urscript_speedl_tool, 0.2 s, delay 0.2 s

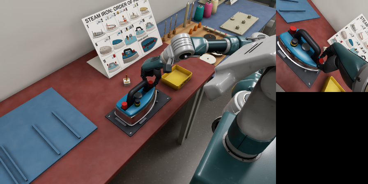R 53 603 630, 1 100 0, -92 1 40, 10, tips 16 29 125, 15 63 125, 7 45 63, -10 42 56, -22 42 51. Base. Camera 707, 0 72 69, 100 0 0

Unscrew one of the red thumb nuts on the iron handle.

speedl(in_tool([-0.001, 0.001, -0.002, -0.02, -0.02, 0.90]), a=5)
rq_move(228)
set_thumb([0.000, 0.000, 0.000])
set_index([0.000, 0.000, 0.000])
set_middle([0.000, 0.000, 0.000])
set_ring([0.000, 0.000, 0.000])
set_little([0.000, 0.000, 0.000])
set_base([0.000, 0.000, 0.00])
